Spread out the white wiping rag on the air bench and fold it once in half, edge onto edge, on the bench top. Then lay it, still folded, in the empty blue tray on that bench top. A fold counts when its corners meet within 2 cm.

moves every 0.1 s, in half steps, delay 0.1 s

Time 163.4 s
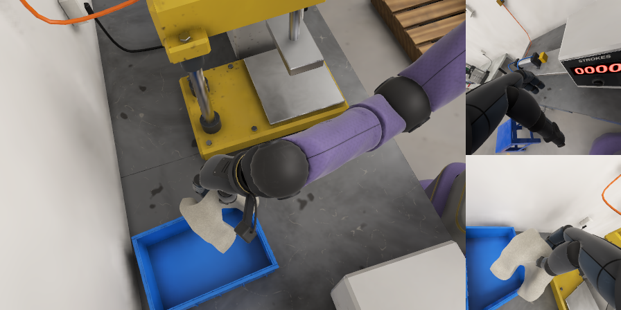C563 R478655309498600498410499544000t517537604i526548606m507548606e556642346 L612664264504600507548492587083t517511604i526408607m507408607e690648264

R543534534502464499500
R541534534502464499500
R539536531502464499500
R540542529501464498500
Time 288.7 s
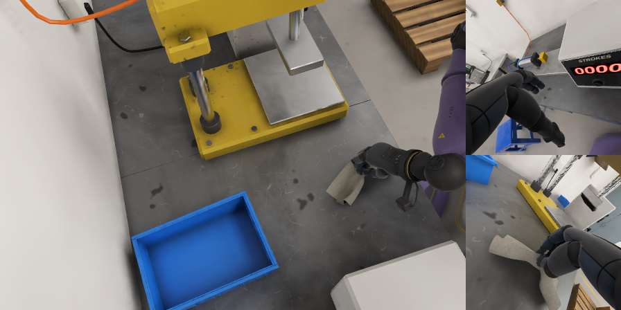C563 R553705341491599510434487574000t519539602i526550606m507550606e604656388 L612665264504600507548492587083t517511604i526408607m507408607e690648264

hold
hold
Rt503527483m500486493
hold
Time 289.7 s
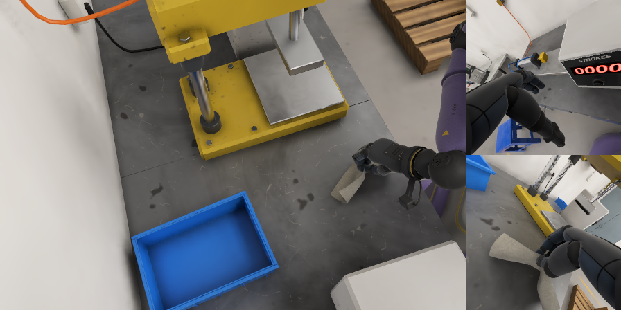C563 R552699341488598513435483574000t519539602i526550606m507550606e602656387 L612665264504600507548492587083t517511604i526408607m507408607e690648264

R491444496510500509500e515508475
R483444493508502508500i500475484e533514461
R476446488509502506500e523514452
R463452482509502506500e499512448
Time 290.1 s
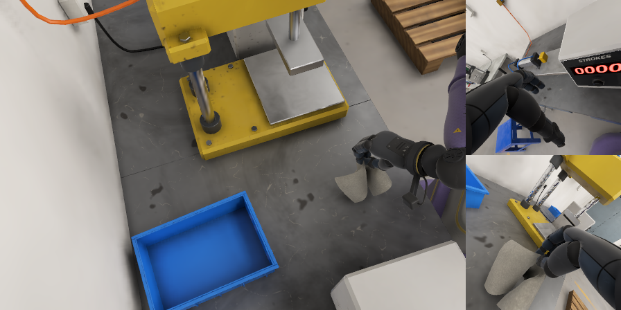C563 R548687339483597520437474573000t519539602i526550606m507549606e606658380 L613665264504600507548492587083t517511604i526408607m507408607e690648264

R452460479507502506500e483510448
R446464477505502505500e472510449
R446464476505502505500e466506450
R446464476507502506500e461502452
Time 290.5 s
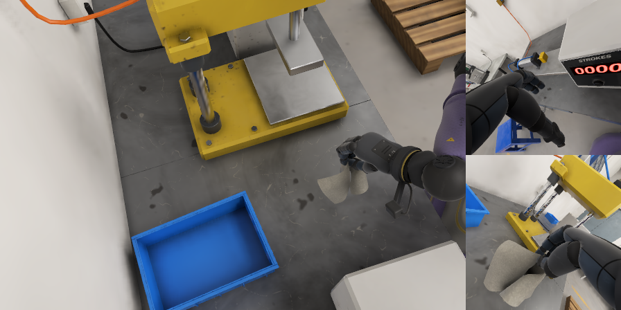C563 R536679334480595524439468573000t519539602i526549606m507549606e600660368 L612665264504600507548492587083t517511604i526408607m507408607e690648264

R446464476505502505500e458500454
R446464477505502505500i500475484e458498456
R450466478505502505500
R471476486503500505500
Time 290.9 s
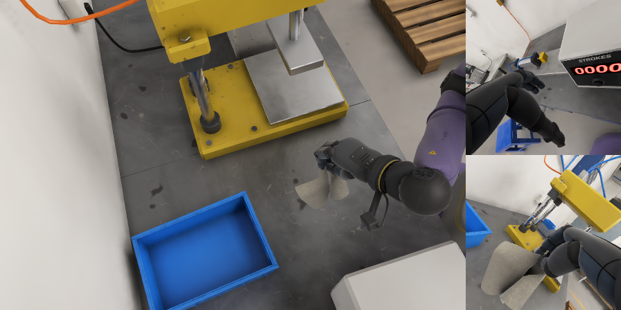C563 R524672329477593529442463572000t518539602i526549607m507549607e591660359 L612665264504600507548492587083t517511604i526408607m507408607e690648265

R493490496
hold
hold
hold
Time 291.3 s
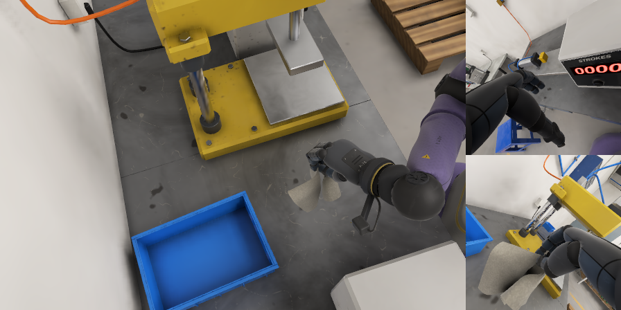C563 R523671328476593529442462572000t518539602i526549607m507549607e590659358 L612664264504600507548492587083t517511604i526408607m507408607e690648264

hold
hold
hold
hold
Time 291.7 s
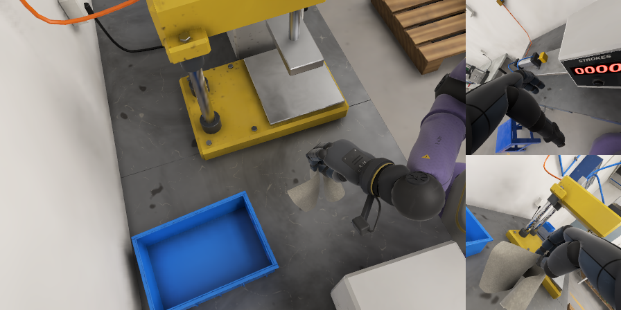C563 R522671328476593529442462572000t518539602i526549607m507549607e590659358 L612665264504600507548492587083t517511604i526408607m507408607e690648264

hold
hold
hold
hold
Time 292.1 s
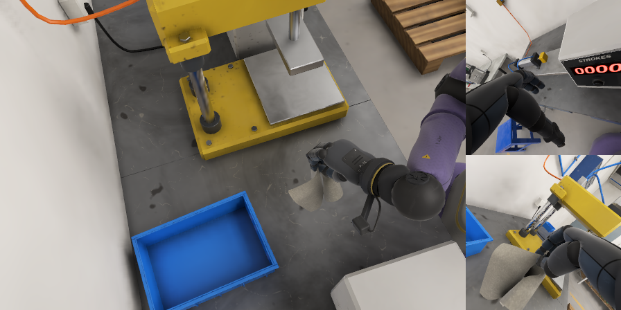C563 R522671328476593529442462572000t518539602i526549607m507549607e590659358 L612665264504600507548492587083t517511604i526408607m507408607e690648264

hold
hold
hold
hold
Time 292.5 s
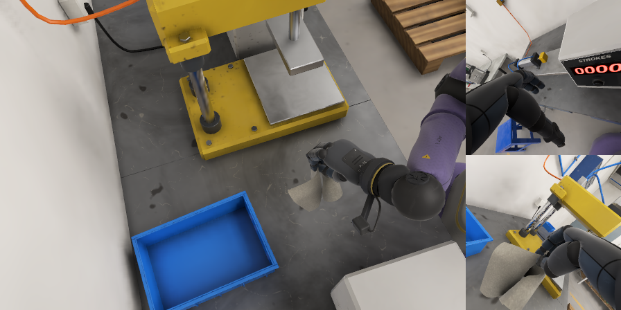C563 R523671328476593529442462572000t518539602i526549607m507549607e590659358 L612665264504600507548492587083t517511604i526408607m507408607e690648264

hold
hold
hold
hold
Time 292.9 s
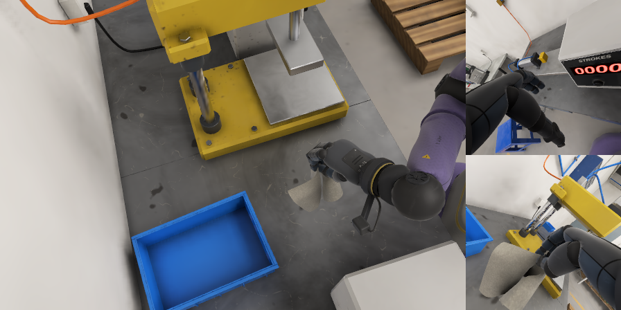C563 R523671328476593529442462572000t518539602i526549607m507549607e590659358 L612665264504600507548492587083t517511604i526408607m507408607e690648264

hold
hold
hold
hold
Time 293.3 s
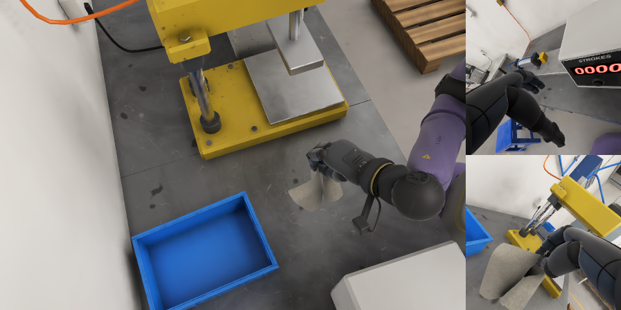C563 R523671328476593529442462572000t518539602i526549607m507549607e590659358 L612665264504600507548492587083t517511604i526408607m507408607e690648264

hold
hold
hold
hold
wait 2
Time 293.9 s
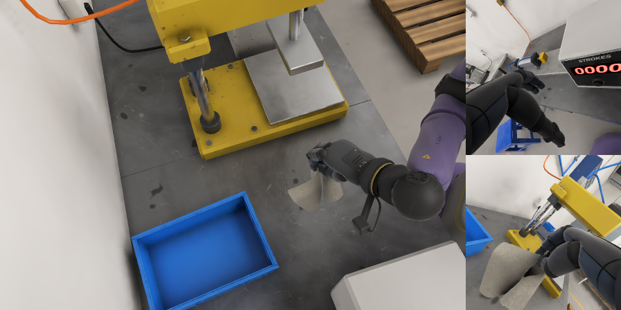C563 R523671328476593529442462572000t518539602i526549607m507549607e590659358 L612665264504600507548492587083t517511604i526408607m507408607e690648264

hold
R477482494489500495500
R452466485478498490500
R443458481473496487500
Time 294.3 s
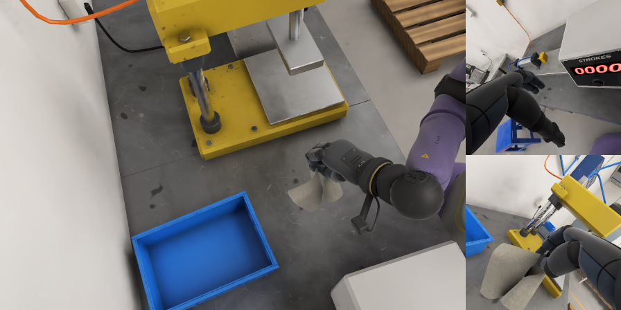C563 R519669327478595523441468574000t518539602i526549607m507549607e586658355 L613664264504600507548492587083t517511604i526408607m507408607e690648264

R445460481473496487500
R445460481472496488500
R445460481474496489500
R445460481474496489500
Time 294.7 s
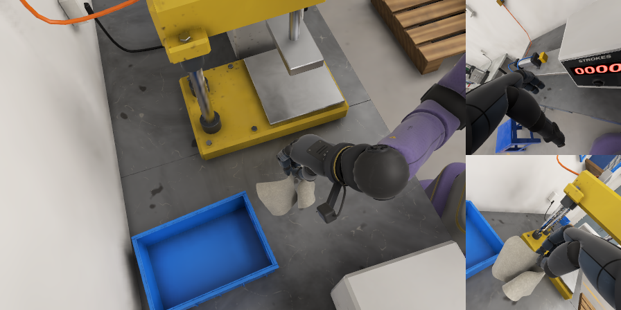C563 R506661322487599503436490576000t518539602i526549607m507549607e576654346 L612665264504600507548492587083t517511604i526408607m507408607e690648264

R445462481474496489500e456470453
R445466481476500489500e462466447
R447470480479502492500e464462449
R450472478483504495500e469460446
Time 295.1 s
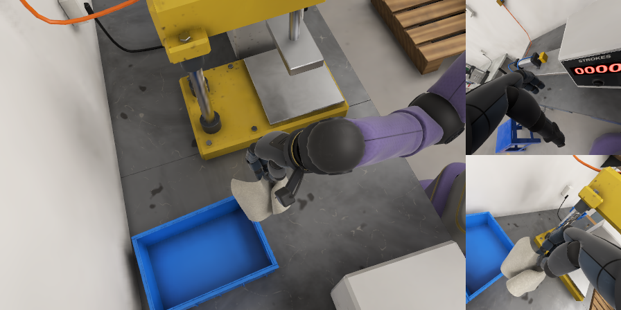C563 R493654317496599484435509576000t518539602i526549607m507549606e567647336 L612664264504600507548492587083t517511604i526408607m507408607e690648265

R452474479485506496500e468458450
R452476477486506496500e462456463
R450474478486506496500
R451476481486506496500
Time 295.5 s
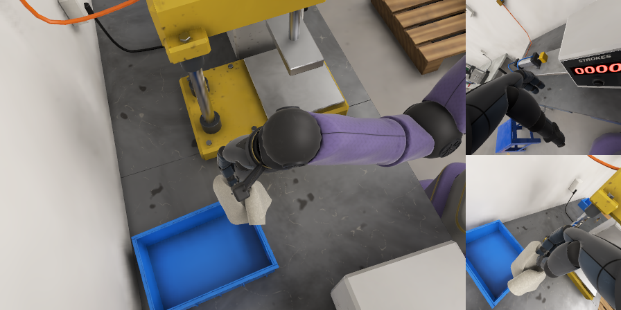C563 R482649312498596473439520577000t518539602i526549606m507549606e559637328 L612665264504600507548492587083t517511604i526408607m507408607e690648265

R450476478486506496500
R450476478486506496500
R450476478486506496500
R452476477486506496500
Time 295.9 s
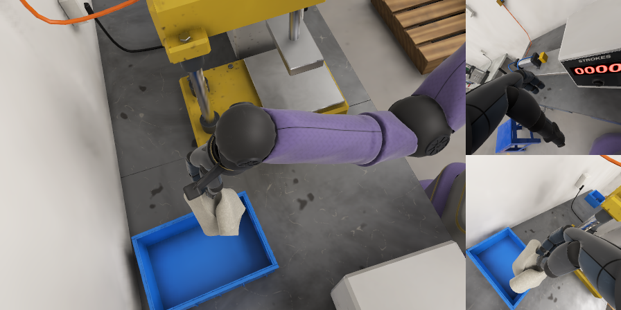C563 R470645307500593463443530577000t518539602i526549606m507549606e549625324 L612665264504600507548492587083t517511604i526408607m507408607e690648265

R456478480486506496500
R474484489490504497500
hold
hold
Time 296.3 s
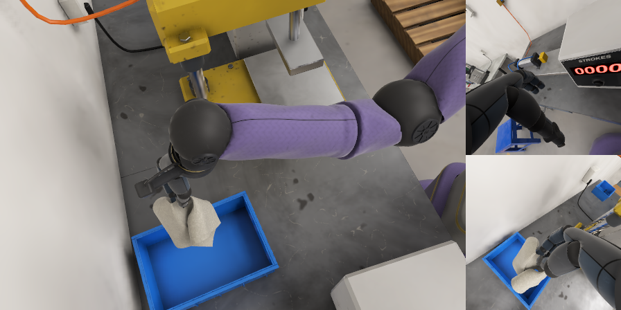C563 R462641303502590456447538576000t518539602i526549606m507549606e544617324 L612665264504600507548492587083t517511604i526408607m507408607e690648265

hold
hold
hold
hold
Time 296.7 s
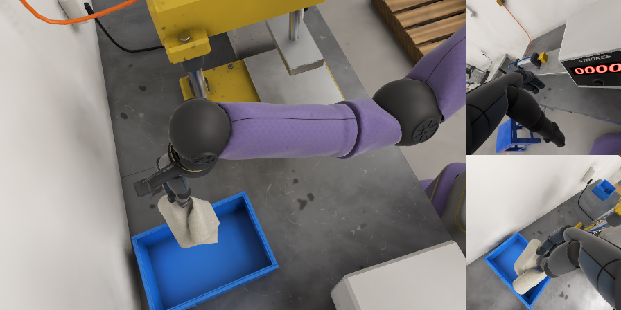C563 R462641303501590456447538576000t518539602i526549606m507549606e544617324 L612665264504600507548492587083t517511604i526408607m507408607e690648265

hold
hold
hold
hold
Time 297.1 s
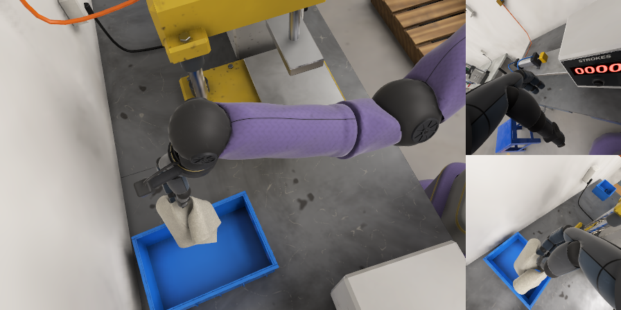C563 R462641303501590456447538576000t518539602i526549606m507549606e544617324 L612665264504600507548492587083t517511604i526408607m507408607e690648265

hold
hold
hold
hold
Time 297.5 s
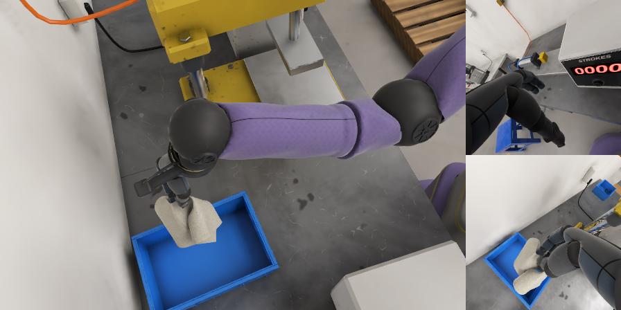C563 R462641303501590456447538576000t518539602i526549606m507549606e544617324 L612665264504600507548492587083t517511604i526408607m507408607e690648265

R502496501
hold
R506504502495504511500
R510514501489510524500
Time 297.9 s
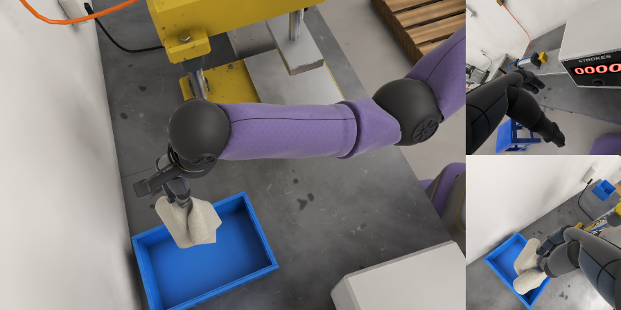C563 R462641303500590456447537576000t518539602i526549606m507549606e546619323 L612665264504600507548492587083t517511604i526408607m507408607e690648265

R512520501488514530500
R512520501487514532500
R512522501487514532500
R512522501487516532500e547556517
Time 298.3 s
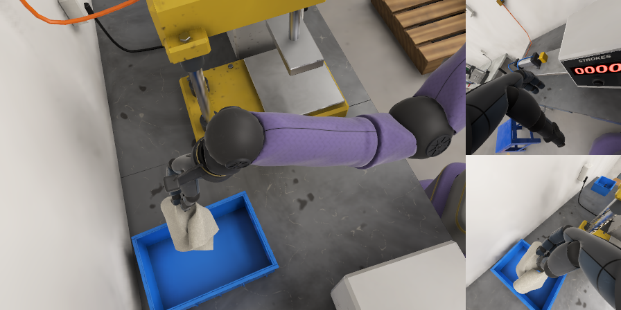C563 R463646303476583449446532578000t518539602i526549606m507549606e557633324 L612665264504600507548492587083t517511604i526408607m507408607e690648265

R512520501487516532500e542554530
R512522501486514531500e540550535
R512522501486514531500e537544539
R512522501488514530500e533538540
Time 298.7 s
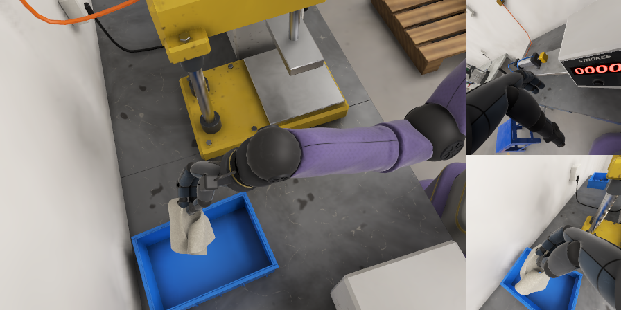C563 R464652303452569446448528581000t518539602i526549606m507549606e566644331 L612664264504600507548492587083t517511604i526408607m507408607e690648265

R508512500492508521500e521524524
R504502499i500475484e508508508
hold
hold
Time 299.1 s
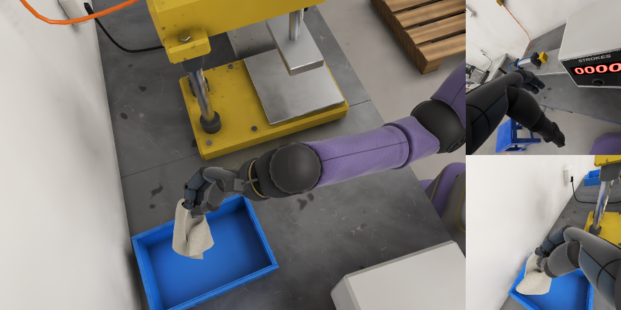C563 R465654302441560445449525582000t518539602i526549606m507549606e569647335 L612665264504600507548492587083t517511604i526408607m507408607e690648265

Rt504528483
Rt504528482
hold
R503494503t504528482m500485492
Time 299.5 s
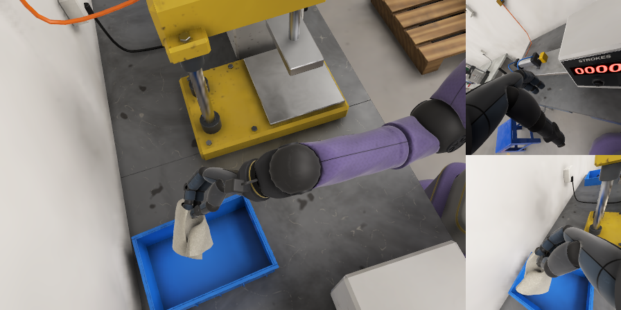C563 R465654302441560446449525582000t518539603i526549607m507549607e569647335 L612665264504600507548492587083t517511604i526408607m507408607e690648265

hold
hold
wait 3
R531500516510496492500e501512529
R560502532523490485500e508522548
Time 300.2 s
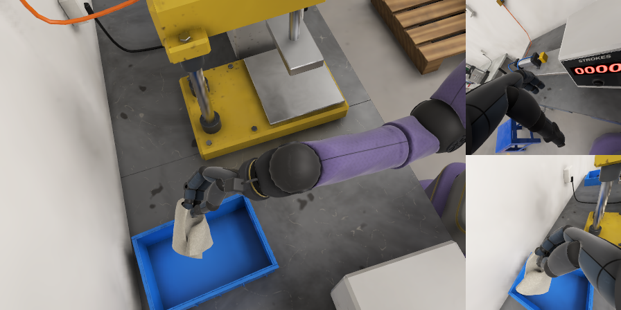C563 R466654303442561446449525582000t518539603i526549607m507549607e569648337 L612665264504600507548492587083t517511604i526408607m507408607e690648265

R572504540528488480500e516522541
R571504537526488480500
R571504535526488480500
R569504535528488480500
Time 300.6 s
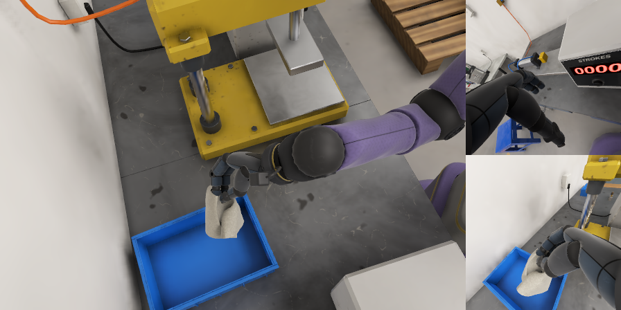C563 R481656311456578455445516582000t518539603i526549607m507549607e574653345 L612664264504600507548492587083t517511604i526408607m507408607e690648264

R569506537528488480500
R571508537528488480500
R569512535528488480500e516510533
R567516534525490482500e516510535
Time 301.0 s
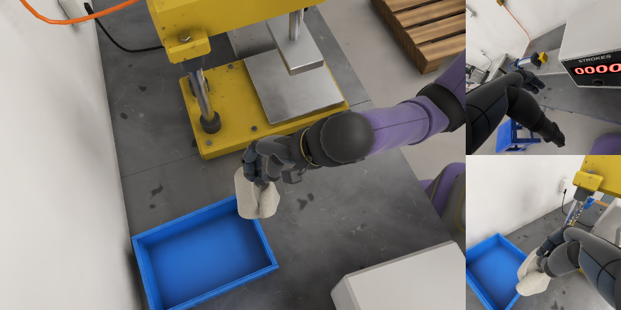C563 R496658319472591469439508579000t518539603i526549607m507549607e578656352 L612665264504600507548492587083t517511604i526408607m507408607e690648264

R566520534520494487500t504528482
R564524531515498490500
R564528531514498493500
R562532531514498493500
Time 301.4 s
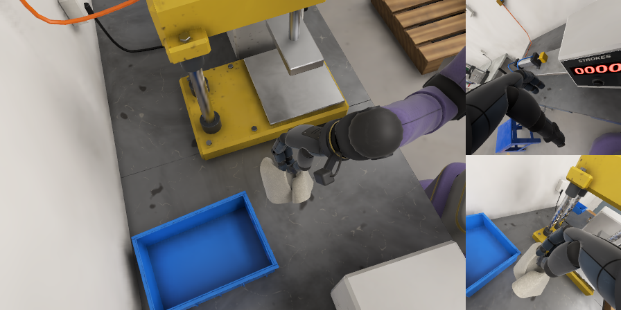C563 R510664326482597482437503577000t518540602i526549607m507549607e586659359 L612665264504600507548492587083t517511604i526408607m507408607e690648264

R560534530512500493500
R560534530512500493500
R563536529514498493500e546502539
R562536531514498493500e545500541
